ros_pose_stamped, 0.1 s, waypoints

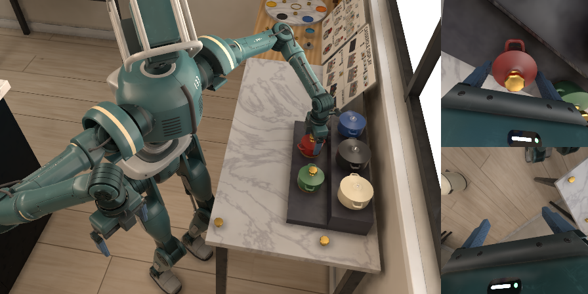R 275 -381 379, 0 0 -100, 0 100 0, 110. L 380 434 80, 0 0 -100, 75 -66 0, 93. Base. Camera 737 -598 1216, -41 52 -75, 78 63 1
right_pose: {position: {x: 0.2750, y: -0.3812, z: 0.3794}, orientation: {x: 0.000, y: -1.000, z: 0.000, w: 0.000}}
right_gripper: {position: 0.1100}
left_pose: {position: {x: 0.3797, y: 0.4340, z: 0.0797}, orientation: {x: -0.912, y: -0.411, z: 0.001, w: 0.001}}
left_gripper: {position: 0.0933}
base: {forward: 0.0000, left: 0.0000, turn_left: 0.000}

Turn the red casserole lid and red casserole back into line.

left_pose: {position: {x: 0.3798, y: 0.4342, z: 0.0805}, orientation: {x: -0.910, y: -0.416, z: 0.000, w: 0.000}}
left_gripper: {position: 0.0865}
base: {forward: -0.0001, left: -0.0002, turn_left: 0.000}
